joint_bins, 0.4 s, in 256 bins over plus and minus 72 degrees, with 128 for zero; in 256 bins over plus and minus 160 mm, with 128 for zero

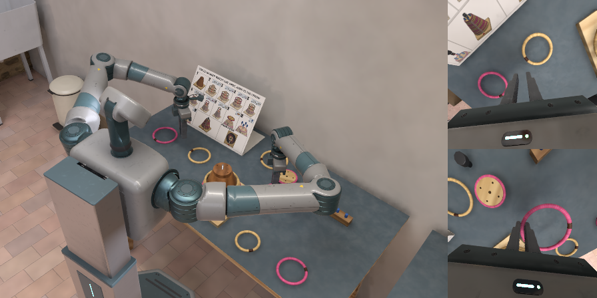R joints 92 57 -97 112 -91 84 -68, 556 -324 107, 0 0 -100, -84 -55 0, 12. L joints 99 37 -107 105 -86 77 31, 592 181 106, 0 -1 -100, -59 -81 1, 22. Torso joints 679. Base. Camera -625 -791 1410, 64 39 -67, 55 -83 4

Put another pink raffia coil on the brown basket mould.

141 120 133 132 143 138 210 0 123 139 125 110 127 123 97 43 128 128 128 128
